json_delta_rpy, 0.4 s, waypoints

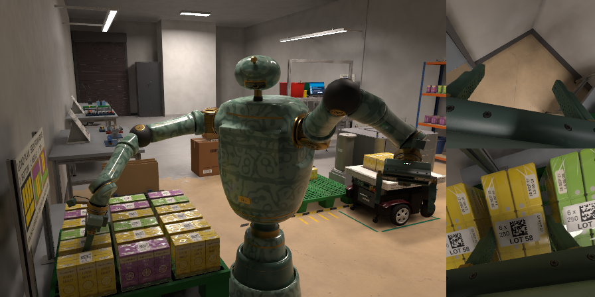R 644 -315 265, 29 -16 -94, -47 -88 0, 75. L 222 558 514, 74 16 -66, 21 -98 0, 110. Base. Camera 1139 721 838, -75 -63 -22, -64 76 0

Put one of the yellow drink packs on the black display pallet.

{"right": {"position": {"x": -0.4, "y": 0.5, "z": 105.6}, "rotation": {"roll": 0.0, "pitch": -0.8, "yaw": 0.0}, "grip": 0.57}, "left": {"position": {"x": -2.3, "y": 1.5, "z": 0.4}, "rotation": {"roll": -0.1, "pitch": -0.1, "yaw": 0.0}}, "base": {"forward": 0.2, "left": 0.4, "turn_left": 0.0}}
